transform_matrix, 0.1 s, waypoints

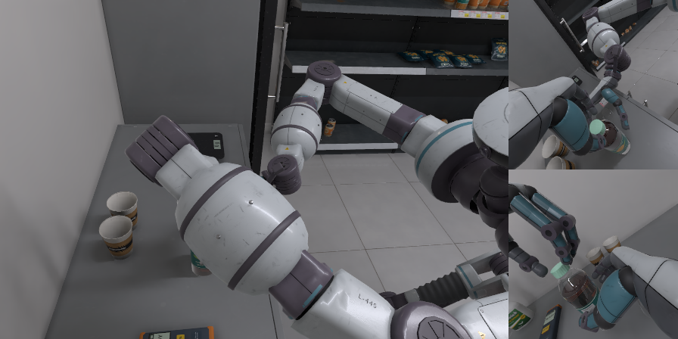R 808 -72 980, 46 78 -43, 86 -51 1, 81, tips 22 7 153, 30 108 155, 5 109 154. L 818 -51 1088, 0 0 -100, 31 95 0, 46, tips 24 -23 153, 31 -89 155, 6 -90 154. Camera 815 488 1618, -15 -77 -62, -99 13 7
right matrix: 0.211 0.863 0.460 0.808 0.370 -0.506 0.779 -0.072 0.905 0.006 -0.426 0.980; gripper: 0.081; thumb: 0.022 0.007 0.153; index: 0.030 0.108 0.155; middle: 0.005 0.109 0.154
left matrix: -0.950 0.311 -0.004 0.818 0.311 0.950 0.005 -0.051 0.006 0.003 -1.000 1.088; gripper: 0.046; thumb: 0.024 -0.023 0.153; index: 0.031 -0.089 0.155; middle: 0.006 -0.090 0.154

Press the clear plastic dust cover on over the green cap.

right matrix: 0.207 0.863 0.461 0.794 0.366 -0.505 0.781 -0.095 0.907 0.007 -0.421 0.992; gripper: 0.090; thumb: 0.022 0.002 0.154; index: 0.030 0.114 0.155; middle: 0.006 0.115 0.155
left matrix: -0.980 0.199 -0.004 0.814 0.199 0.980 0.003 -0.058 0.005 0.003 -1.000 1.103; gripper: 0.059; thumb: 0.022 -0.016 0.153; index: 0.030 -0.097 0.155; middle: 0.006 -0.097 0.154
